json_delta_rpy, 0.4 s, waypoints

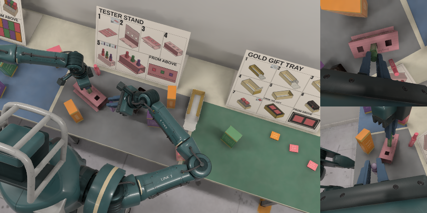R 393 -48 184, -12 78 -62, 99 15 0, 15. L 449 103 121, 0 0 -100, 73 68 0, 14. Base. Camera 10 -414 1445, 33 13 -94, 36 -93 0

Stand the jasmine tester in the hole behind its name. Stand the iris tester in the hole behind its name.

{"right": {"position": {"x": -0.1, "y": -0.1, "z": 0.3}, "grip": 0.11}, "left": {"position": {"x": -0.1, "y": 0.0, "z": -4.8}, "grip": 0.05}, "base": {"forward": 0.0, "left": -0.2, "turn_left": 0.0}}
